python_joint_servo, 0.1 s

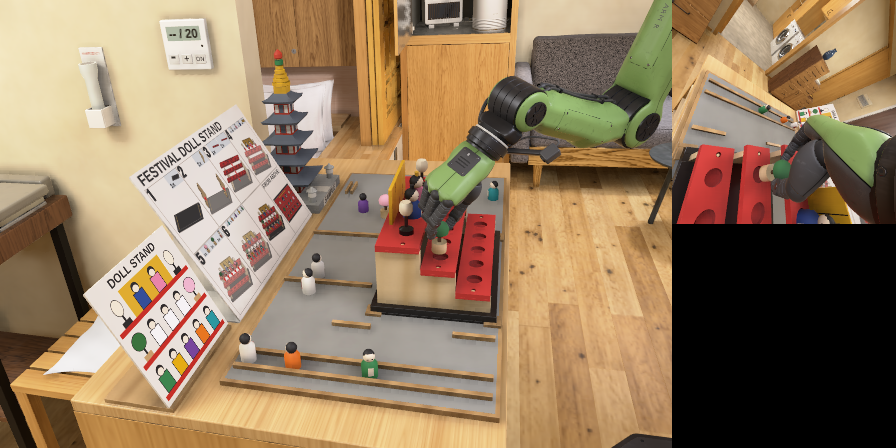R joints 7 12 105 -72 -15, 526 -269 154, 7 -36 -93, 98 19 0, 15, tips 15 25 124, 15 66 125, 7 44 68, -10 41 61. Torso joints 931. Base. Camera 1065 391 592, -42 -79 -45, -86 50 -7
arm.servo_j([0.118, 0.212, 1.837, -1.248, -0.264])
arm.gripper.move(0.015)
arm.move_thumb(0.015, 0.025, 0.124)
arm.move_index(0.015, 0.066, 0.125)
arm.move_middle(0.007, 0.044, 0.068)
arm.move_ring(-0.010, 0.041, 0.061)
torso.move(0.931)
base.move(0.000, 0.000, 0.000)

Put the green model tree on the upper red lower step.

arm.servo_j([0.104, 0.209, 1.827, -1.218, -0.296])
arm.gripper.move(0.000)
arm.move_thumb(0.015, 0.030, 0.123)
arm.move_index(0.015, 0.062, 0.124)
arm.move_middle(0.007, 0.044, 0.069)
arm.move_ring(-0.010, 0.041, 0.062)
